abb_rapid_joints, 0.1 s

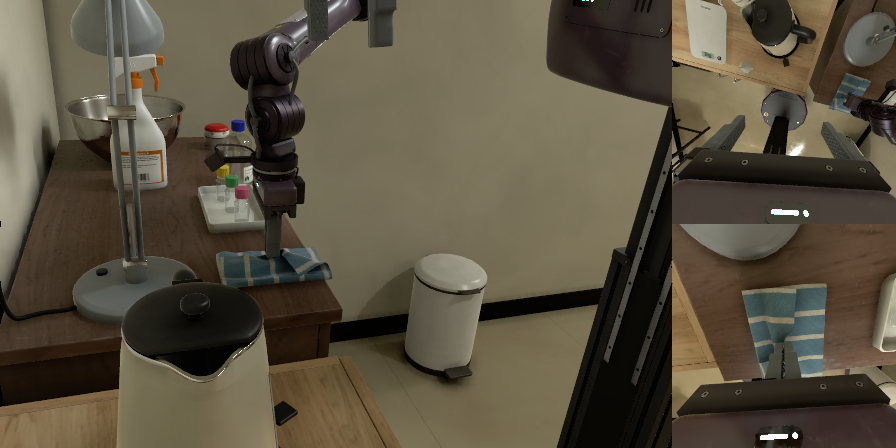R joints 63 47 -89 88 -70 -17 130, 463 -241 41, 0 0 -100, -4 -100 0, 2. L joints 149 -2 -138 95 -40 60 -166, 460 18 397, -8 8 -99, 16 -98 -9, 110. Torso joints 870. Camera 654 553 453, -32 -86 -41, -95 32 7
T_ROB_R: MoveAbsJ [63.5,46.7,-89.3,87.8,-70.0,-17.1,130.3], vmax, fine, tool0;
T_ROB_R: g_MoveTo 1.8;
T_ROB_L: MoveAbsJ [149.2,-2.4,-137.6,95.4,-40.2,59.8,-165.8], vmax, fine, tool0;
T_ROB_L: g_MoveTo 110.0;
Set_torso [869.8];

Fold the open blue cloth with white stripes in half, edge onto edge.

T_ROB_R: MoveAbsJ [62.3,50.2,-89.2,86.5,-67.7,-16.1,125.4], vmax, fine, tool0;
T_ROB_R: g_MoveTo 0.0;
T_ROB_L: MoveAbsJ [149.3,-2.4,-137.5,95.4,-40.2,59.7,-165.8], vmax, fine, tool0;
